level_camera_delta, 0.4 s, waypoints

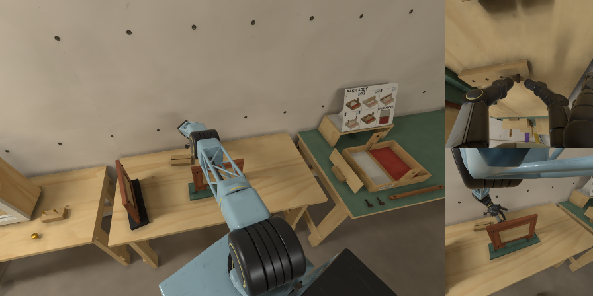R -99 1126 940, 46 89 -5, 11 0 99, 21, tips 0 -23 176, 30 125 157, 0 21 178, -30 125 157. Camera 1178, 0 74 67, 100 0 0

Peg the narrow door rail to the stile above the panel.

R500506500500500500501t500500500i500500500m500500500r500500500
